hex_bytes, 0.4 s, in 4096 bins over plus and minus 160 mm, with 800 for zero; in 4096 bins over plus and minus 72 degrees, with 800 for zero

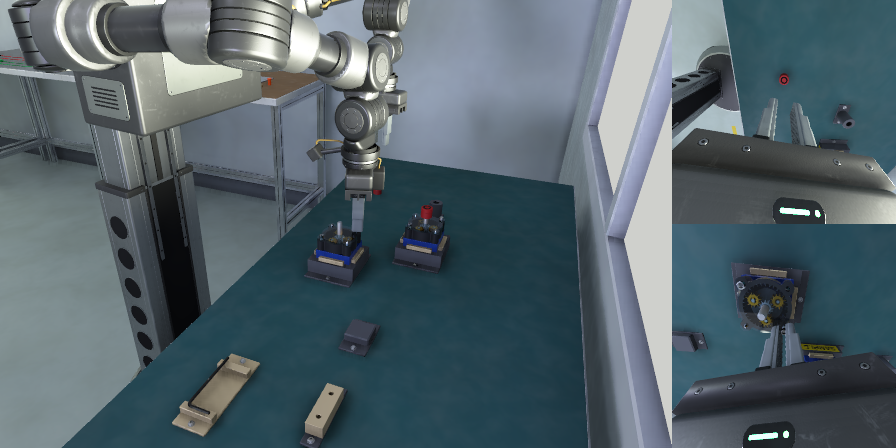R 45 427 809, 0 100 0, 8 0 100, 7. L 111 368 1142, 0 100 0, 85 0 -53, 20. Base. Camera 515, 0 47 88, 100 -1 0

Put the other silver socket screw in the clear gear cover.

80B7FA7F4803800D94FFF800800800800800800D22800800800
